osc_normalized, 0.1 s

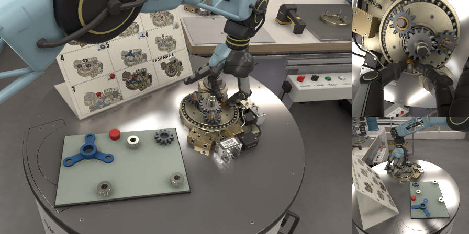R 746 571 47, 1 0 -100, -70 71 0, 16, tips 0 -22 175, 30 124 158, 0 17 177, -30 126 155. Base. Camera 508 -99 584, 10 73 -67, 99 -8 7

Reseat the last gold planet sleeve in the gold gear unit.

[0.000, 0.000, 0.000, 0.000, 0.000, 0.000, 0.96, 0.000, -0.031, 0.009, 0.000, -0.003, 0.006, 0.000, 0.047, 0.016, 0.000, 0.000, 0.000, 0.000, 0.000, 0.000]
